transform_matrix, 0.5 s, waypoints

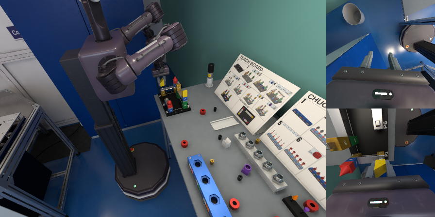R 317 128 120, 0 0 -100, -100 -3 0, 27. L 323 534 142, -1 0 -100, -43 -90 0, 46. Base. Camera 180 -795 707, 10 74 -66, 97 -22 -11
right matrix: 0.030 -1.000 -0.002 0.317 -1.000 -0.030 0.004 0.128 -0.004 0.002 -1.000 0.120; gripper: 0.027
left matrix: 0.901 -0.434 -0.011 0.323 -0.434 -0.901 0.000 0.534 -0.010 0.005 -1.000 0.142; gripper: 0.046
base: 0.000 0.000 0.000

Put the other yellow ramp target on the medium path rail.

right matrix: 0.023 -1.000 -0.003 0.316 -1.000 -0.023 0.005 0.127 -0.005 0.003 -1.000 0.110; gripper: 0.000
left matrix: 0.901 -0.434 -0.011 0.322 -0.434 -0.901 0.001 0.534 -0.010 0.004 -1.000 0.142
